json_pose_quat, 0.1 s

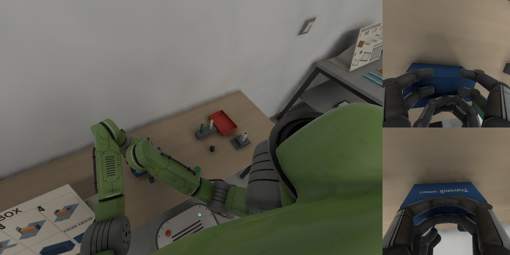R 411 39 76, 31 7 -95, 0 100 8, 0, tips 18 -6 130, 18 4 130, -18 5 130, -18 -5 130. L 469 39 84, 3 -26 -96, 12 -96 27, 43, tips 18 30 131, 18 -29 130, -18 -30 131, -18 30 130. Base. Camera 92 -32 748, 51 -25 -83, -45 -89 0
{"right": {"position": [0.411, 0.039, 0.076], "rotation": [0.156, 0.005, 0.987, 0.038], "gripper": 0.000, "thumb": [0.018, -0.006, 0.130], "index": [0.018, 0.004, 0.130], "middle": [-0.018, 0.005, 0.130], "ring": [-0.018, -0.005, 0.130]}, "left": {"position": [0.469, 0.039, 0.084], "rotation": [0.134, 0.989, 0.063, 0.006], "gripper": 0.043, "thumb": [0.018, 0.030, 0.131], "index": [0.018, -0.029, 0.130], "middle": [-0.018, -0.030, 0.131], "ring": [-0.018, 0.030, 0.130]}, "base": [0.000, 0.000, 0.000]}

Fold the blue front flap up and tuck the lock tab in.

{"right": {"position": [0.411, 0.038, 0.069], "rotation": [0.155, 0.006, 0.987, 0.039], "gripper": 0.001, "thumb": [0.019, 0.009, 0.118], "index": [0.018, -0.019, 0.111], "middle": [-0.018, -0.019, 0.111], "ring": [-0.018, 0.019, 0.111]}, "left": {"position": [0.468, 0.040, 0.074], "rotation": [0.140, 0.988, 0.064, 0.007], "gripper": 0.044, "index": [0.018, -0.030, 0.130], "middle": [-0.018, -0.044, 0.137]}}
